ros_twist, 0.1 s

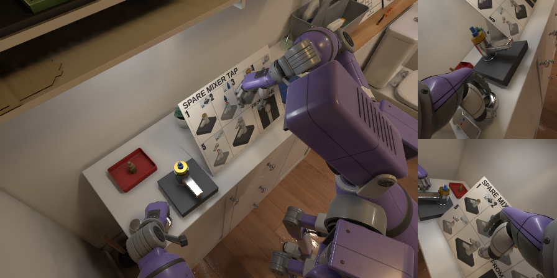R 447 -157 215, 0 0 -100, 99 14 0, 38, tips 15 20 125, 24 73 125, 6 73 126, -10 41 66. L 552 249 18, 0 0 -100, -56 83 0, 40, tips 16 -20 124, 23 -74 125, 5 -75 125, -10 -40 61. Camera 308 401 825, 27 -51 -82, -89 -45 -2

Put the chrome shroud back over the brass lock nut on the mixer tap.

right_twist: {linear: {x: 0.000, y: 0.000, z: 0.000}, angular: {x: 0.00, y: 0.00, z: 0.00}}
right_gripper: {position: 0.038}
right_thumb: {thumb_x: 0.000, thumb_y: 0.000, thumb_z: 0.000}
right_index: {index_x: 0.000, index_y: 0.000, index_z: 0.000}
right_middle: {middle_x: 0.000, middle_y: 0.000, middle_z: 0.000}
right_ring: {ring_x: 0.000, ring_y: 0.000, ring_z: 0.000}
left_twist: {linear: {x: 0.000, y: 0.000, z: 0.000}, angular: {x: 0.00, y: 0.00, z: 0.00}}
left_gripper: {position: 0.025}
left_thumb: {thumb_x: -0.009, thumb_y: 0.045, thumb_z: 0.021}
left_index: {index_x: 0.002, index_y: -0.025, index_z: 0.010}
left_middle: {middle_x: 0.011, middle_y: -0.035, middle_z: 0.011}
left_ring: {ring_x: 0.000, ring_y: 0.000, ring_z: 0.000}
